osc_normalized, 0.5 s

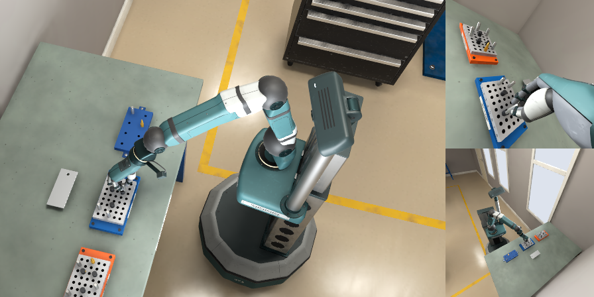R 484 358 970, 0 0 -100, 78 63 0, 4, tips 15 38 124, 24 56 126, 7 58 125. Base. Camera 111 931 2451, 7 -48 -87, -94 -33 10

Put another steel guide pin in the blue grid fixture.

[-0.059, 0.149, -0.121, -0.002, 0.004, 0.071, 1.00, 0.003, -0.006, 0.002, 0.000, 0.000, 0.000, 0.000, 0.000, 0.000, 0.000, 0.000, 0.000]
